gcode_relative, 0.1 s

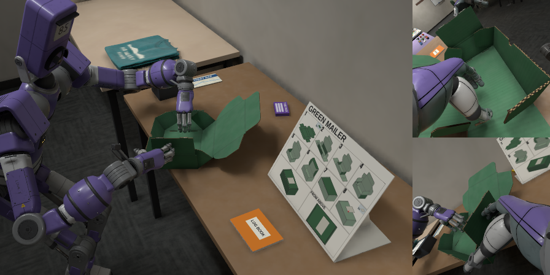R 459 -24 909, -26 90 -34, 96 27 -1, 96, tips 15 -12 123, 21 105 124, 4 106 125, -13 107 122. L 500 243 836, -7 0 -100, -16 99 1, 53, tips 15 -14 124, 21 -80 125, 4 -84 125, -12 -84 121. Base. Camera 900 -1225 1818, -17 80 -57, 99 16 -7

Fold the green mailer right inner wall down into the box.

T2 G91 G1 X8.6 Y2.3 Z2.7 A-0.5 B1.6 C-0.5 S40.7
T2 M100 (thumb) -0.3 5.2 0.0
T2 M100 (index) 0.0 -2.2 -0.1
T2 M100 (middle) 0.0 4.1 0.0
T2 M100 (ring) 0.0 4.1 0.0
